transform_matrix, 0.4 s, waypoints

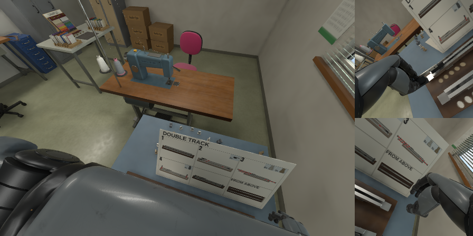R 155 -355 129, 0 0 -100, 100 -9 -1, 29, tips 17 24 123, 26 69 125, 6 70 124, -13 40 66. L 113 329 119, 4 2 -100, -100 7 -4, 0, tips 17 -36 123, 24 -53 124, 6 -53 124, -14 -42 57. Base. Camera 120 20 738, 56 17 -81, 29 -96 0
right matrix: 0.092 0.996 -0.005 0.155 0.996 -0.092 0.002 -0.355 0.001 -0.005 -1.000 0.129; gripper: 0.029; thumb: 0.017 0.024 0.123; index: 0.026 0.069 0.125; middle: 0.006 0.070 0.124; ring: -0.013 0.040 0.066
left matrix: -0.070 -0.997 0.038 0.113 -0.997 0.071 0.021 0.329 -0.024 -0.036 -0.999 0.119; gripper: 0.000; thumb: 0.017 -0.036 0.123; index: 0.024 -0.053 0.124; middle: 0.006 -0.053 0.124; ring: -0.014 -0.042 0.057
base: 0.000 0.000 0.000

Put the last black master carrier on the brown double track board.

right matrix: 0.092 0.996 -0.005 0.155 0.996 -0.092 0.001 -0.355 0.000 -0.005 -1.000 0.129; gripper: 0.030; index: 0.025 0.069 0.125
left matrix: -0.015 -0.999 0.047 0.066 -0.999 0.017 0.038 0.330 -0.039 -0.047 -0.998 0.072; thumb: 0.019 -0.051 0.118; index: 0.023 -0.044 0.121; middle: 0.006 -0.047 0.121; ring: -0.013 -0.042 0.057
